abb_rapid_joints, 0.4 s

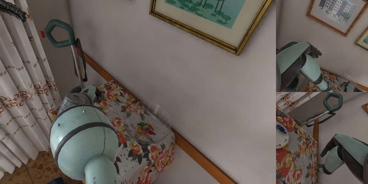R joints 105 32 -110 114 -138 42 -146, 575 -10 1030, 54 -8 -84, 37 92 15, 13, tips 15 27 124, 15 67 125, 6 44 74, -10 40 66. L joints 48 40 22 133 74 -109 85, 436 286 1282, 35 -79 -50, -92 -40 -1, 96, tips 15 12 123, 21 -106 124, 4 -106 125, -13 -107 122. Torso joints 415. Camera 363 -388 1527, 54 47 -70, 73 -68 10
T_ROB_R: MoveAbsJ [105.3,32.4,-110.3,114.4,-138.3,42.0,-145.9], vmax, fine, tool0;
T_ROB_R: g_MoveTo 13.2;
T_ROB_R: Set_thumb [15.1,27.3,124.0];
T_ROB_R: Set_index [14.8,67.4,125.1];
T_ROB_R: Set_middle [6.4,43.7,73.7];
T_ROB_R: Set_ring [-10.0,40.4,65.7];
T_ROB_L: MoveAbsJ [48.0,40.5,21.6,133.1,74.2,-108.8,84.9], vmax, fine, tool0;
T_ROB_L: g_MoveTo 96.0;
T_ROB_L: Set_thumb [15.0,12.0,123.1];
T_ROB_L: Set_index [21.1,-105.6,124.2];
T_ROB_L: Set_middle [4.0,-106.2,125.3];
T_ROB_L: Set_ring [-12.6,-106.9,121.5];
Set_torso [415.4];

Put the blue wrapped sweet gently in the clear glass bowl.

T_ROB_R: MoveAbsJ [103.7,24.7,-111.1,118.0,-139.1,41.6,-149.3], vmax, fine, tool0;
T_ROB_R: g_MoveTo 13.5;
T_ROB_R: Set_thumb [15.2,27.1,124.0];
T_ROB_R: Set_index [14.6,67.1,125.1];
T_ROB_R: Set_middle [6.3,43.9,74.0];
T_ROB_R: Set_ring [-10.1,40.4,65.8];
